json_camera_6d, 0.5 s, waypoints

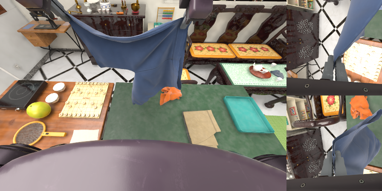R 147 -260 346, 2 -3 100, -3 100 3, 3. L -277 -282 338, 2 -2 100, -3 100 2, 4. Base. Head 2 58. Camera 1611, 0 -53 -85
{"right": {"position": [0.147, -0.260, 0.346], "rotation": [0.999, 0.035, -0.021, -0.034, 0.999, 0.026], "gripper": 0.003}, "left": {"position": [-0.277, -0.282, 0.338], "rotation": [0.999, 0.035, -0.023, -0.034, 0.999, 0.023], "gripper": 0.004}, "base": [0.000, 0.000, 0.000], "head": [0.037, 1.004]}

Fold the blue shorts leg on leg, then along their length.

{"right": {"position": [0.114, -0.291, 0.376], "rotation": [0.999, 0.035, -0.020, -0.032, 0.991, 0.130], "gripper": 0.000}, "left": {"position": [-0.311, -0.321, 0.353], "rotation": [0.999, 0.035, -0.021, -0.032, 0.992, 0.125], "gripper": 0.006}, "base": [0.000, 0.000, 0.000], "head": [0.038, 1.004]}
